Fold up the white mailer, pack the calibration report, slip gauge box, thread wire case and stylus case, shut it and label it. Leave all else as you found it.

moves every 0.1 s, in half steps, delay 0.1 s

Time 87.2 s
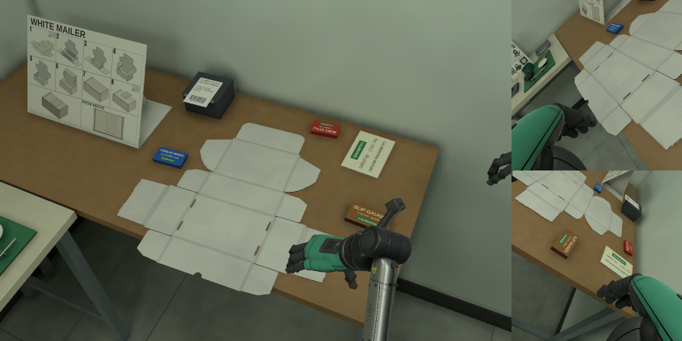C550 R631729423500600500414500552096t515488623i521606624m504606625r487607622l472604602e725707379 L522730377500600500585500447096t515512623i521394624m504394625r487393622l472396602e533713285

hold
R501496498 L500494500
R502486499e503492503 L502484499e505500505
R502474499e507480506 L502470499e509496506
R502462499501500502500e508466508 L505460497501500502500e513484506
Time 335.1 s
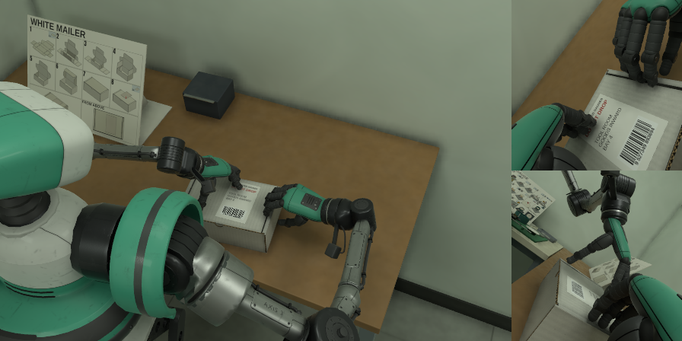C550 R498754428445579526429439534026t515526624i521567625m504567625r487568621l472569609e518713335 L466750441493600494425491435096t515512623i521394624m503396625r487393622l472397603e367706444

L542510482
Rm500500501 L523510469m502496500
L499508456m503499501
L486506451m504503502
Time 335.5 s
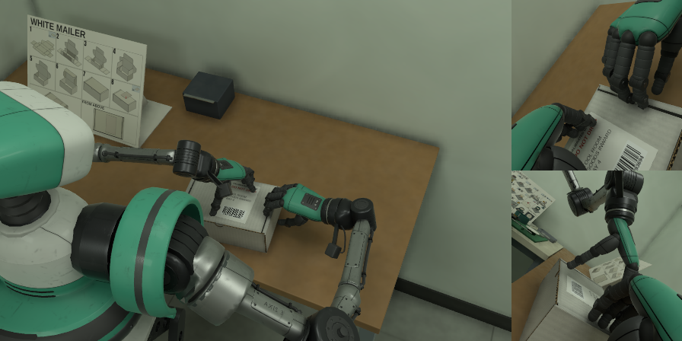C550 R498754429444579526429439534026t515526624i521567625m504568625r487568621l472569609e518713335 L474750437493600495425491434096t515512623i521394624m501386624r487393622l472397603e375706442

L480506449m504508502
L480506449m503510502
L480506449m502512502e497506497
L480506451m501511503
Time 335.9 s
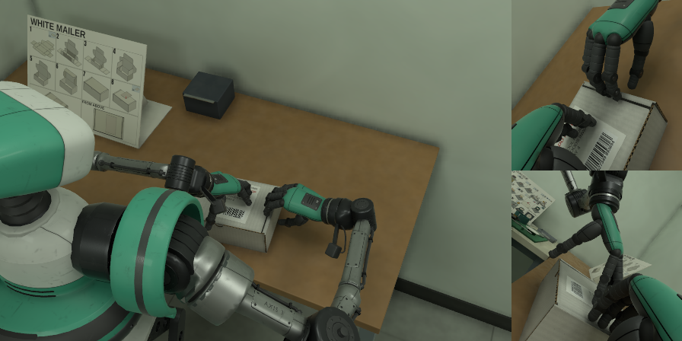C550 R498754429444579526429439534026t515526624i521567625m504567626r487568621l472569609e518713335 L471750427493600494425491434096t515512623i521394624m505386624r487393622l472397603e374709440

L476506456m500510502
Rm500499500 L467508475m500510502
L460508495
L470506504m499508502
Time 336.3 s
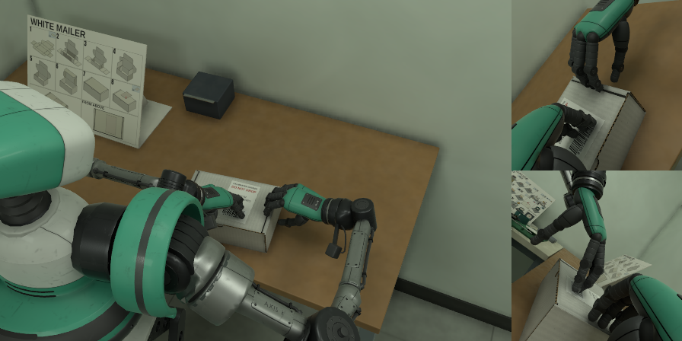C550 R499754428444579526429439534026t515526624i521567625m504568626r487568621l472569609e518713335 L465750419494600494425492435096t515512623i521394624m506393625r487393622l472397603e370710441

Rm500499499 L484506504
Lm498506502
Lm498505501
R502498501t500496501i500504501m500503500r500504500l500504500 L496504501m497504501
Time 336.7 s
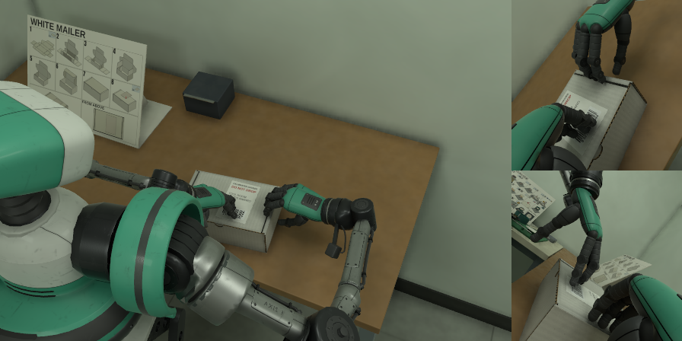C550 R498754428444579526429439534026t515526624i521567625m504568625r487568621l472569609e518713335 L463750419494600494425492435096t515512623i521394624m506395626r487393622l472397603e369711441

R509476498t500490501i500511501m500510500r500510500l500510500 L493480504
R518454496t500485500i500515500m501516500r500513500l500513500 L487454509497502503500
R532448490498500493500t500483500i500516500m500517500r500515500l500516499 L474448520498512499500m500498500
R548454484493502486500t500483500i500516500m500516500r500517500l500515498 L455464529501524498500m501495499e438476525
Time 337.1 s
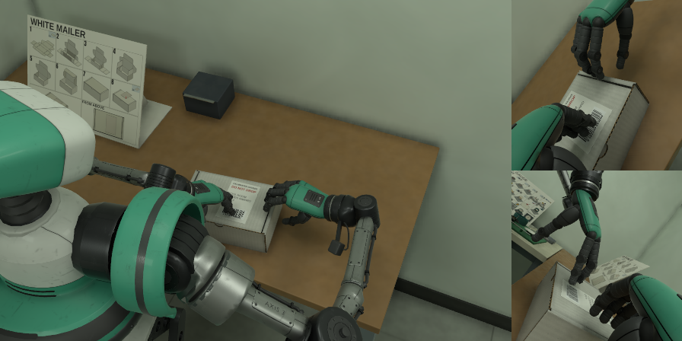C550 R500749428445579526429439534046t515517625i521578626m504578625r487577621l472579610e519712334 L461745420493600493424490435096t515512623i521394624m503399626r487393622l472397603e369709442

R566466478489502478500t500483500i500516500m500516500r500516500l500514496 L435482543501538498500e403476524
R579474474486502474500t500483499i500515499m500516500r500514500l500513494 L424494552499546496500e380478516
R584478473485502471500t500487498i500511498m500512500r500513500l500510495 L419500555499548496500
R577480475485504471500r500509500e518458496 L419500555499548496500
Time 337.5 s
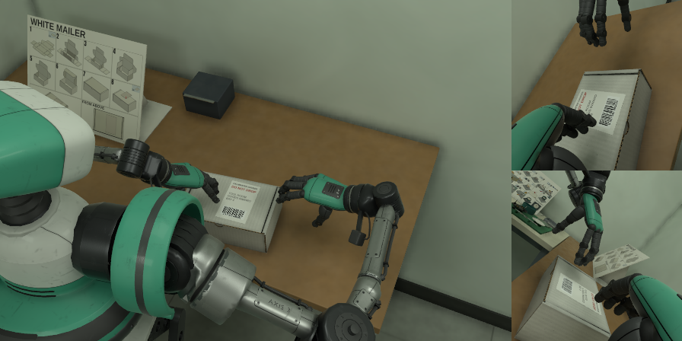C550 R514742423457588521421452539090t515494625i521600626m504600626r487598622l472599605e523703332 L449741429493600496410492456096t515512623i521394624m504394626r487393622l472397603e350704446

R550488482491502481500 L419500555500548494500
R519496493i500503499 L419500555502548494500
L419500557501548496500
L419500557499548496500
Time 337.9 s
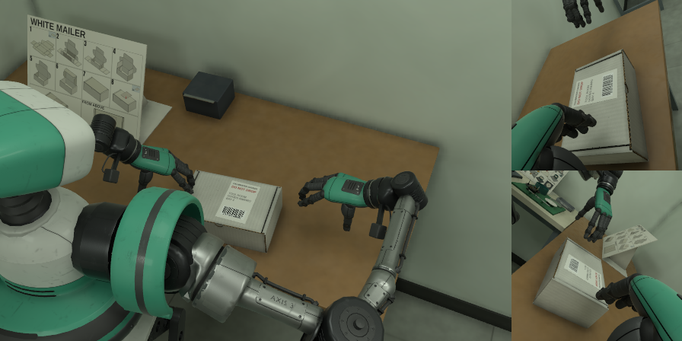C550 R526739419470594516416466543096t515488623i521603625m504606625r487607622l472604602e525697332 L430741442496600499400496495096t515512623i521394624m504394626r487393622l472397603e321697442

L419500557500548494500
L424502552499546496500
L452500533499530498500
hold
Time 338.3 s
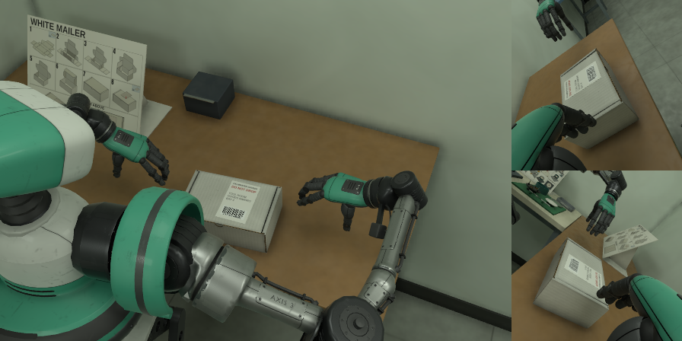C550 R526740419470594515416466543096t515487623i521604625m504606625r487607622l472604602e525697332 L415741452500600500403500525096t515512623i521394624m504394626r487393622l472397603e312694438

hold
hold
hold
hold
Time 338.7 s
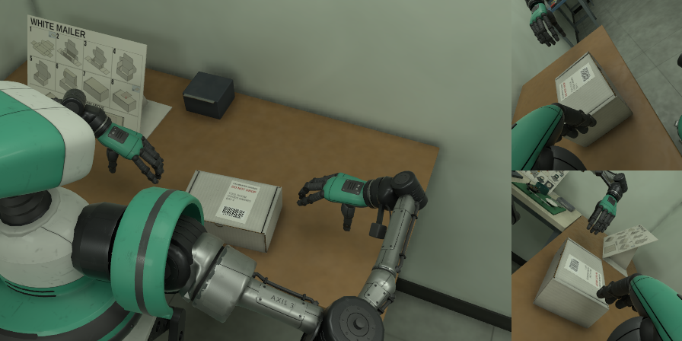C550 R526740419470594515416466543096t515487623i521604625m504606625r487607622l472604602e525697332 L413741454500600500404500530096t515512623i521394624m504394626r487393622l472397603e312694437

hold
hold
L500500500
hold
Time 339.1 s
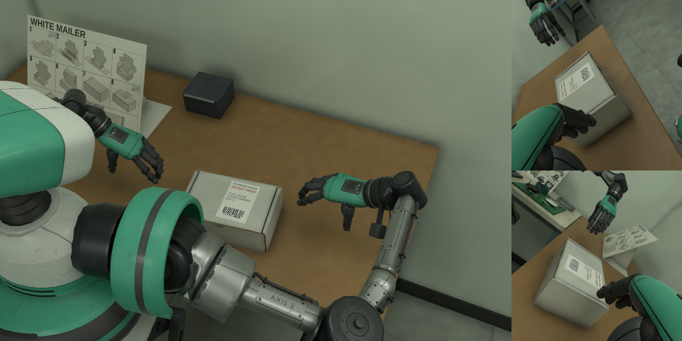C550 R526740419470594515416466543096t515487623i521604625m504606625r487607622l472604602e525697332 L413741454500600499404500529096t515512623i521394624m504394626r487393622l472397603e312694437

hold
hold
hold
hold
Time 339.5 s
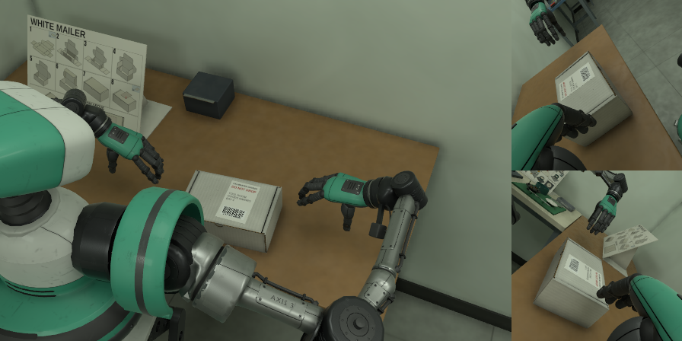C550 R526740419470594515416466543096t515487623i521604625m504606625r487607622l472604602e525697332 L413741454500600499404500529096t515512623i521394624m504394626r487393622l472397603e312694437

done
